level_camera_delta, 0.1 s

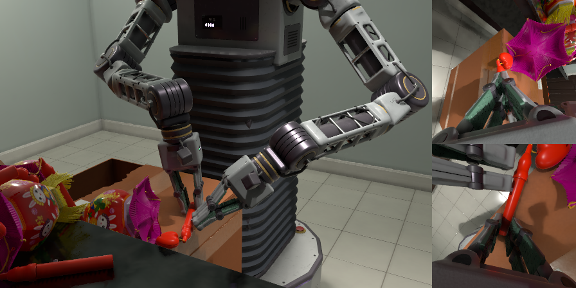R -57 436 873, 17 98 -6, -98 18 7, 18. L -33 427 783, -79 59 -17, -60 -80 5, 0. Camera 1132, 0 33 94, 100 1 0

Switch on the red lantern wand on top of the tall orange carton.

R500500500500500500492 L510493501
